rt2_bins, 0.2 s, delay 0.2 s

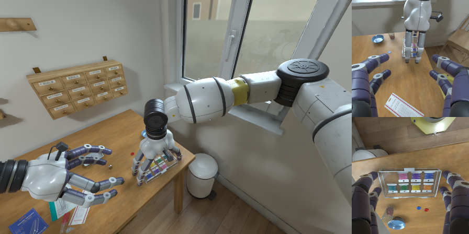R 606 3 26, 8 4 -100, -46 89 0, 202, tips 29 -117 235, 29 116 235, -29 116 235, -29 -117 235. L 522 197 146, 34 -71 -61, -90 -43 0, 136, tips 29 81 235, 29 -80 235, -29 -80 235, -29 81 235. Camera 158 -14 647, 80 -13 -59, -17 -99 0

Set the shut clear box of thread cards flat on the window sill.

0 128 128 128 128 128 128 22 128 135 128 128 121 128 128 121 128 128 135 128 128 128 128 128 128 128 83 128 128 128 128 128 128 128 128 128 128 128 128
